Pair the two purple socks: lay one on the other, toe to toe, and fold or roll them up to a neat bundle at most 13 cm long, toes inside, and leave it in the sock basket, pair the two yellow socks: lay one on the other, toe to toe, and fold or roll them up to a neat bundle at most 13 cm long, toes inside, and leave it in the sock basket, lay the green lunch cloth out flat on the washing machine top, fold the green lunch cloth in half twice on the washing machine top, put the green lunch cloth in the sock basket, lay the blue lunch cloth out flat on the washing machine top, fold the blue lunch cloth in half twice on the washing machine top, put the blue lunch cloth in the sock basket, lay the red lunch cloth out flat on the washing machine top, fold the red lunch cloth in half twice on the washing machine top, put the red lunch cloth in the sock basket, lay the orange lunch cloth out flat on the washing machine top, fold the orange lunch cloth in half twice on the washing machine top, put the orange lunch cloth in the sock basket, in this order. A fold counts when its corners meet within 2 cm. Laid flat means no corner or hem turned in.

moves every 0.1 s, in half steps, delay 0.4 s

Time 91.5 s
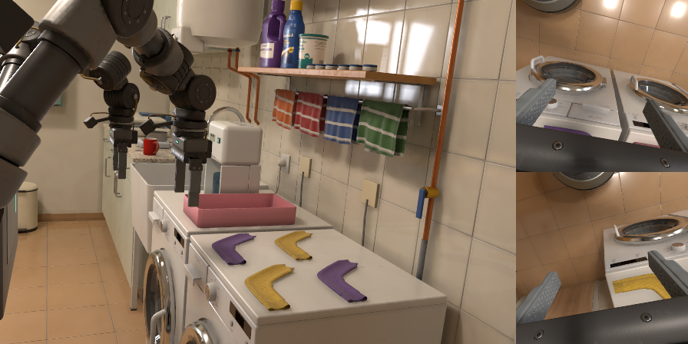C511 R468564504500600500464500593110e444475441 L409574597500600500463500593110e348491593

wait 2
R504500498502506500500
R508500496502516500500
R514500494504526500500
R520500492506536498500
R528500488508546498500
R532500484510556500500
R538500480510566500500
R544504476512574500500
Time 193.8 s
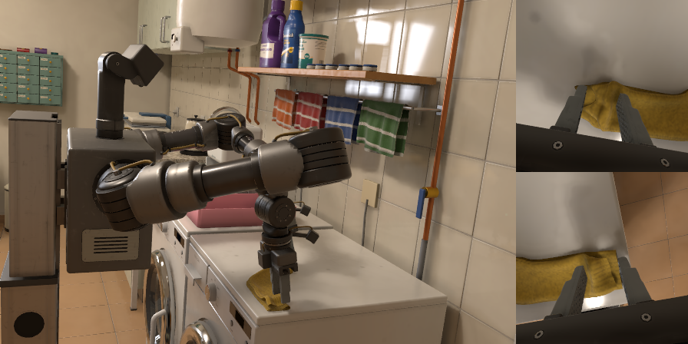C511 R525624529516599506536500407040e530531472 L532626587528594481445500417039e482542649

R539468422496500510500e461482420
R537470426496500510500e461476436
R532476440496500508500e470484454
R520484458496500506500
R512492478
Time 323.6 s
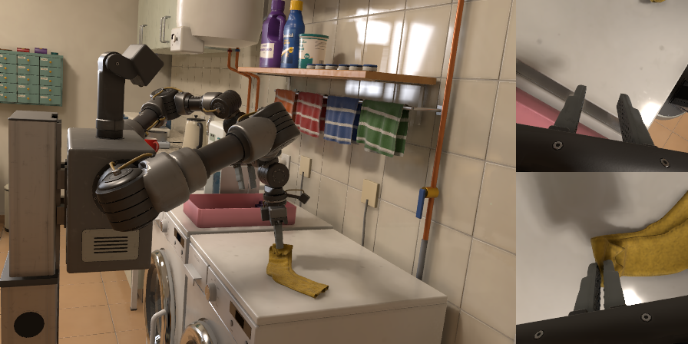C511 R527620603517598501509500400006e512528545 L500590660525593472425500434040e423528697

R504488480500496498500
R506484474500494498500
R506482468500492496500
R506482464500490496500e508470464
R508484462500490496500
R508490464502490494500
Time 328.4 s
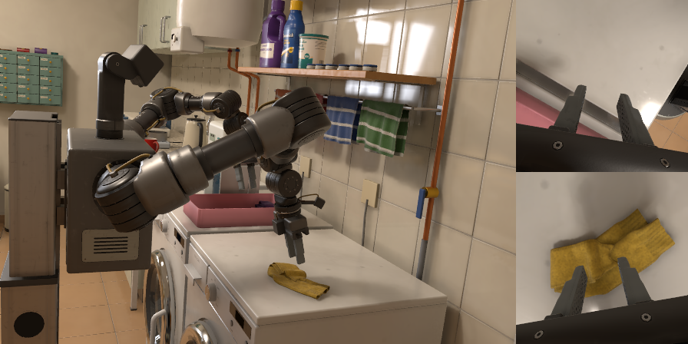C511 R536615568526596510536500407040e524518509 L500590660525593472425500434040e423528697

R518508468494486508496
R520510464494484508500
R520510464494482510500e508506470
R520510462494482510500e506504470
R520512464494482510497e506506474
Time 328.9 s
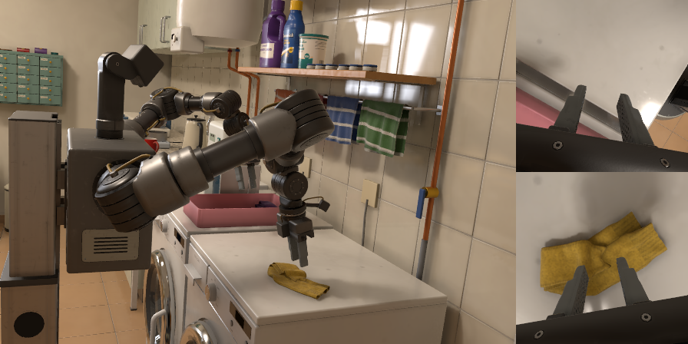C511 R539617564521597509544499410033e525519503 L500590660525593472425500434040e423528697

R518514464494482510500e506508478
R518512466494484510500e506510482
R516512470494484508500e508514484
R514512474496486508496e508518486
R510514480496488506500e506512494
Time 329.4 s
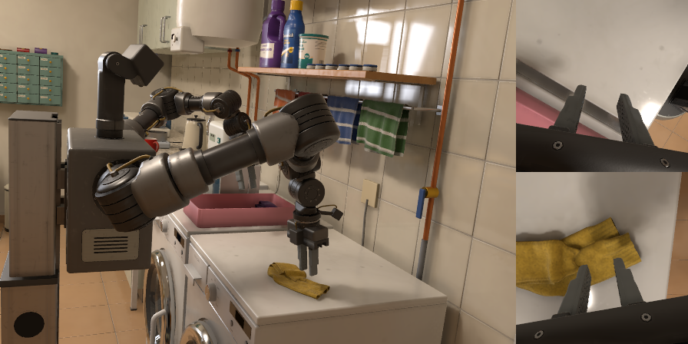C511 R544620554511599506557499418030e527521496 L500590660525593472425500434040e423528697

R506514486496492504500e506512500
R502514494496494504500e508516504
R500518498496496504500e510524504
R500520498e510526502
R498524496498498502500e510526502
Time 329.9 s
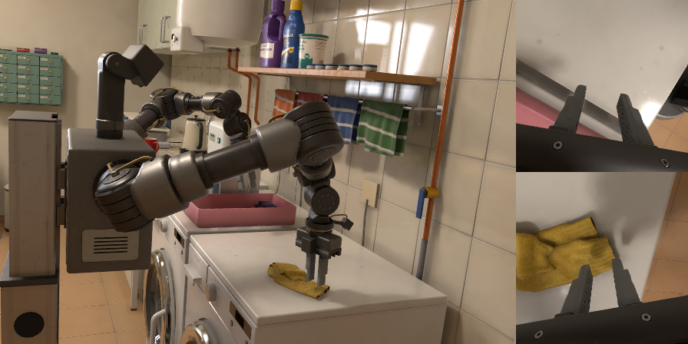C511 R547623548504600503566500425026e529524493 L500591660525593472425500434040e423528697

R498522498498496502500
R496522498
R498516500
R498510498
R500504500
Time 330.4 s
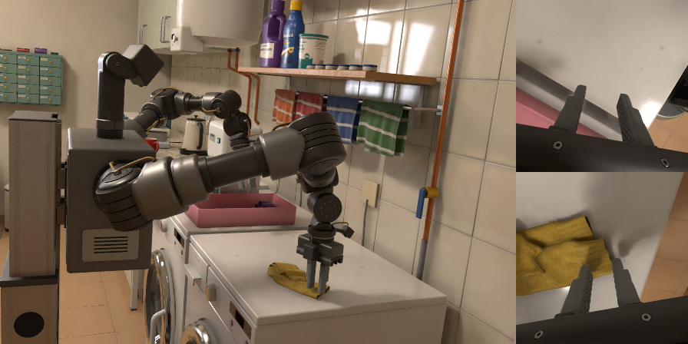C511 R547628547501600501569500428026e531530494 L500590660525593472425500434040e423528697

R500504500500500500493
hold
R498504500498500502490
R496504502
R496504502500500500493
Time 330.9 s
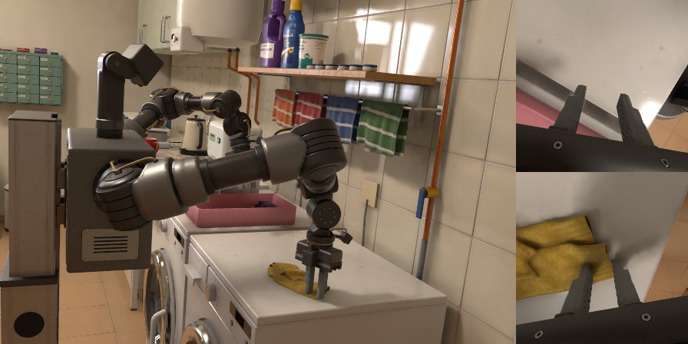C511 R547631547500600500570500429026e532532494 L500590660525593472425500434040e423528697

R494504504
R494504504500500500497
R494504504
R496504504
R496504504
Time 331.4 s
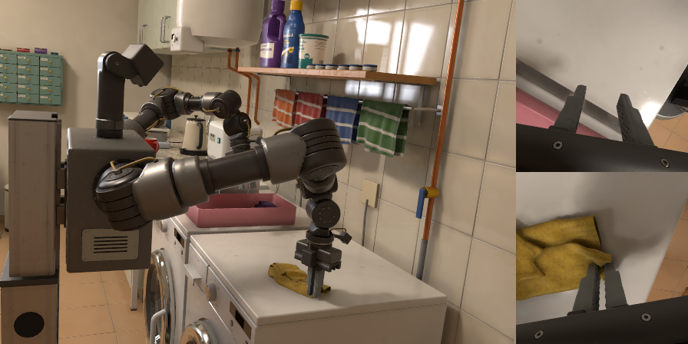C511 R546631547500600500570500429008e532532495 L500590660525593472425500434040e423528697

hold
hold
hold
R496498502
R494492504498502498500
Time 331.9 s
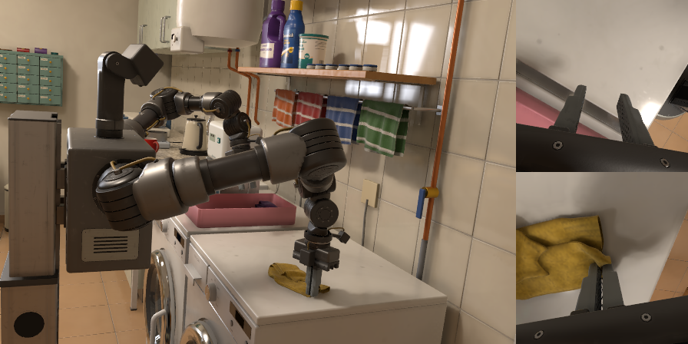C511 R545631548500600500570500429004e532532496 L500590660525593472425500434040e423528697

R492482506498504498500
R490472510496506496500
R488466512496508496500
R486464514496508496500
R486466514496508496500
R486470516494508496500
R486474518494510496500
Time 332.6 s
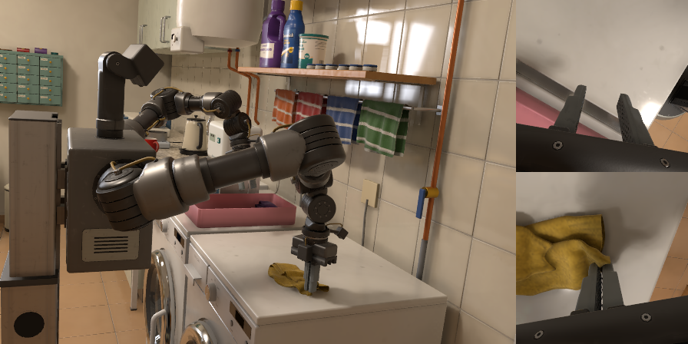C511 R543627550502600498568497427004e530528498 L500590660525593472425500434040e423528697

R484476520494510496500
R484476522492510496500
R482476526490508496500
R482478528490510496500
R482480530490510496500
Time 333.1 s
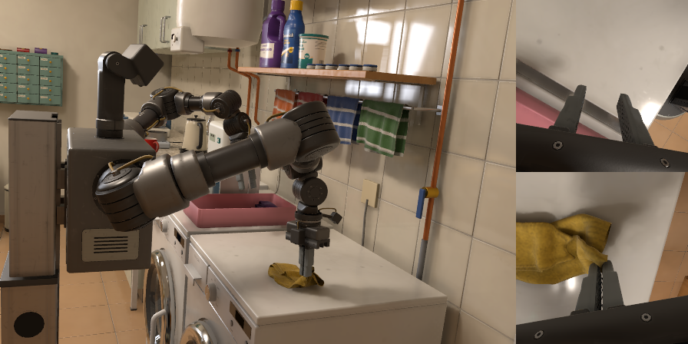C511 R540619554505600493562491422004e527523504 L500590660525593472425500434040e423528697

R484486530490510496500
R484490530490510494500e474490556
R488496528490512494500e470488558
R490500528490512494500e464486562
R490504528490512494500e468496562
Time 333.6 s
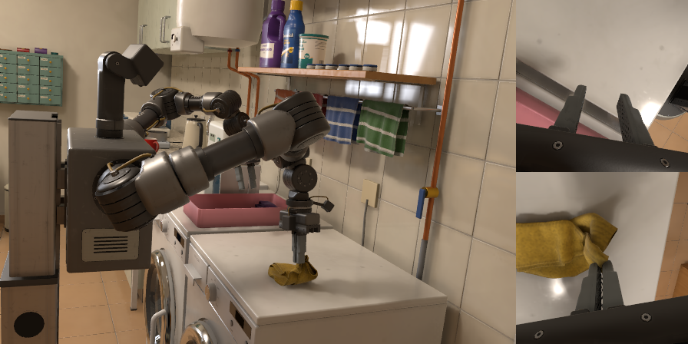C511 R536613561508599485554483418004e522519517 L500590660525593472425500434040e423528697

R492506528490514492500
R492508528490514492500
R494512528492512494500
R494512526494510496500
R494512524496510496500
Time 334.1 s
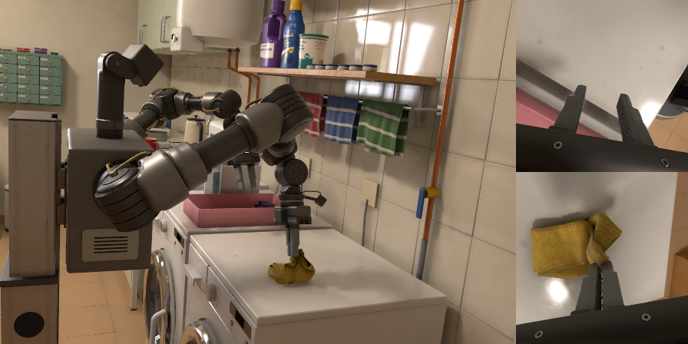C511 R533613568511596475545473415004e515518532 L500590660525593472425500434040e423528697

R494514520498508496500
R494520520498508498500
R496524520500508498500
R496526520500506498500
R496526518502504498500
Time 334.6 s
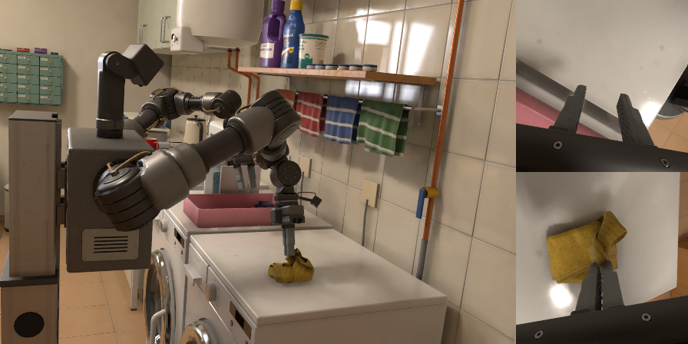C511 R531616575512594468534466412004e510523543 L500591660525593472425500434040e423528697

R496524516502504500500
R498518512
R498514506500502500500
hold
R500502500
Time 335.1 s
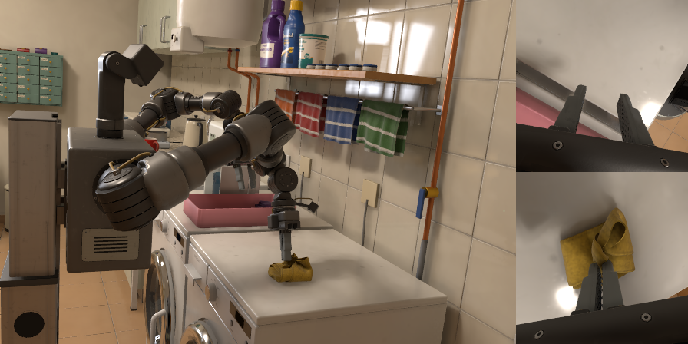C511 R530622580512594468529466411004e509529549 L500591660525593472425500434040e423528697

hold
hold
R498500502502500500500
R496502506504500502500
R494502508506500502500
R492504508508502502500
